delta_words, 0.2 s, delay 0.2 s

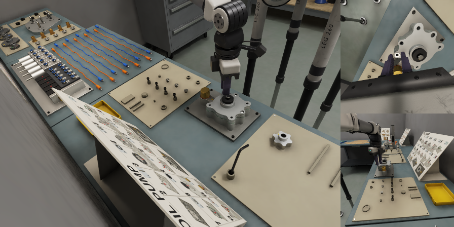R 117 459 545, 0 100 0, 2 0 -100, 21. Base. Camera 527, -9 71 70, 99 13 0

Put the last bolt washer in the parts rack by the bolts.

R down 3 tipaway 0 close 3 B500500500
